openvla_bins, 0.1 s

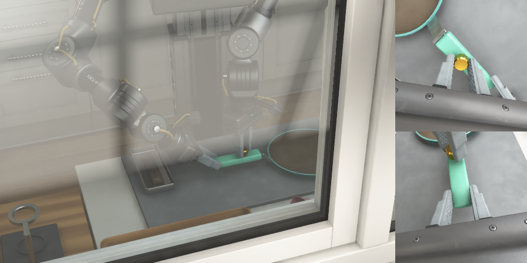R 40 73 1659, 76 40 51, 29 50 -82, 29. L 115 44 1667, 4 85 53, -61 44 -66, 23. Camera 1003, -4 -85 -53

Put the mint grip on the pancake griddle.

128 128 128 128 128 128 0 128 128 128 128 128 128 83
